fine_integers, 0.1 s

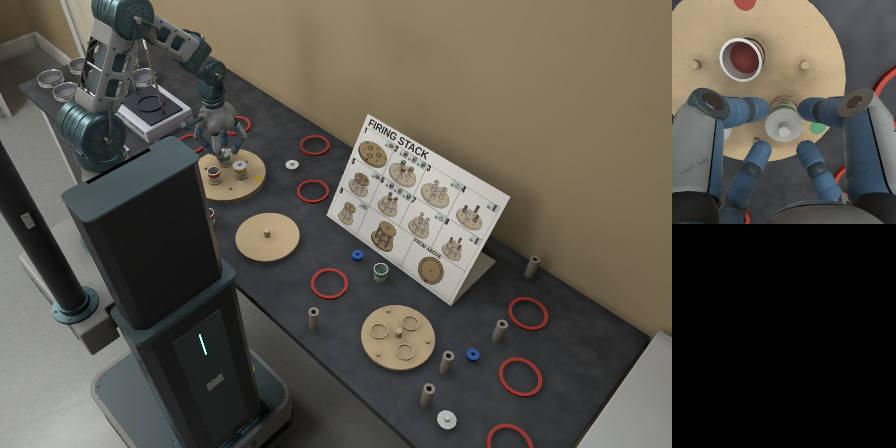R 231 -408 835, 0 0 -100, 71 -70 0, 45, tips 0 -32 157, 32 0 157, 0 32 157, -32 0 157. Base. Camera -891 253 1907, 47 -48 -74, -71 -71 0
23055,-40824,83455,29001,12072,16,4525,0,-3233,15750,3183,0,15740,0,3192,15733,-3194,0,15721,0,0,0

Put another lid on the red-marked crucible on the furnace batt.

23127,-40902,84545,29001,12072,15,4540,0,-3229,15759,3244,0,15763,0,3258,15767,-3255,0,15751,-2,0,0
